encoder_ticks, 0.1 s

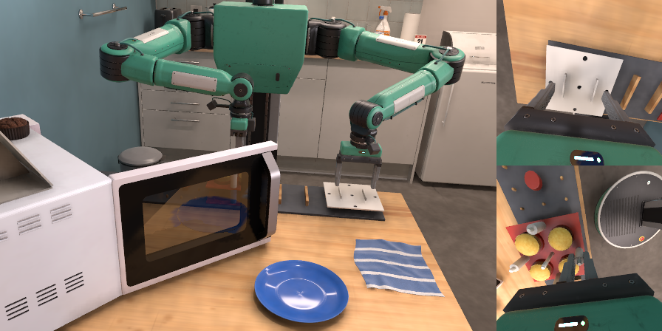R joints 83 24 -98 115 -101 83 2, 447 -26 115, -1 0 -100, -100 0 1, 17. L joints 82 61 -101 111 -101 74 -128, 520 327 76, 1 -1 -100, 1 -100 1, 94. Torso joints 604. Base. Camera 1708 94 634, -91 -7 -41, -9 100 4
2990,2320,932,3359,903,2992,2075,17,2979,2746,896,3306,902,2887,589,94,604,0,0,2048

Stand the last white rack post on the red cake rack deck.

2984,2320,928,3357,896,2987,2074,0,2979,2746,896,3306,902,2887,589,94,604,0,0,2048
